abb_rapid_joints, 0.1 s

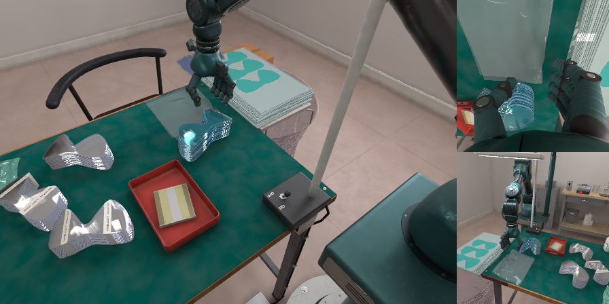R joints -10 46 86 -4 48 104, 655 136 71, 0 5 -100, 0 -100 -5, 55, tips 0 -38 145, 35 36 147, 12 36 147, -12 36 147, -35 36 146. Camera 52 489 559, 57 -40 -72, -58 -82 -1
MoveAbsJ [-10.4,45.6,85.9,-4.3,48.0,103.8], vmax, fine, tool0;
g_MoveTo 55.0;
Set_thumb [0.0,-37.5,144.5];
Set_index [34.5,36.2,146.8];
Set_middle [11.5,35.6,146.6];
Set_ring [-11.5,35.7,146.7];
Set_little [-34.5,36.1,146.2];

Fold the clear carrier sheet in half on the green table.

MoveAbsJ [-10.6,45.9,85.7,-5.3,47.5,104.7], vmax, fine, tool0;
g_MoveTo 55.4;
Set_thumb [0.0,-37.9,144.5];
Set_index [34.5,37.2,146.7];
Set_middle [11.5,35.8,146.5];
Set_ring [-11.5,35.6,146.8];
Set_little [-34.5,36.4,146.3];
